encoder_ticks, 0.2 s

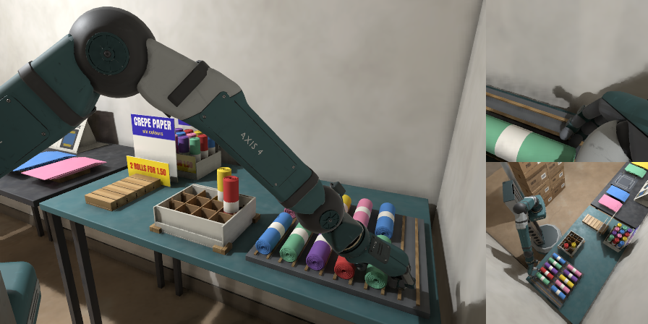R joints 103 46 90 0 53, -66 -689 33, 40 -40 -83, -80 -60 -9, 45, tips 15 17 125, 21 77 125, 4 77 125. Torso joints 558. Base. Camera -407 -233 432, 85 -41 -32, -43 -90 0
3224,2570,3074,2044,2648,45,15,17,125,21,77,125,4,77,125,558,0,0,2048

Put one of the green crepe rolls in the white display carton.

3224,2576,3073,2039,2648,44,15,17,125,21,77,125,4,76,125,558,0,0,2048
